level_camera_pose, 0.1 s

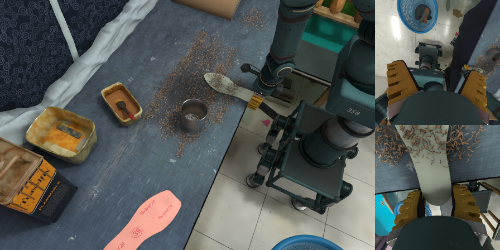R 303 741 528, -7 100 3, 43 0 90, 50. L 479 318 161, 0 100 0, -90 0 43, 87. Camera 747, 7 87 48, 100 -8 0
R576685382493600503543500590050 L620579290500600500410500543087

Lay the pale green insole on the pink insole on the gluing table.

R575682382493600503543500590041 L620580290500600500410500543087
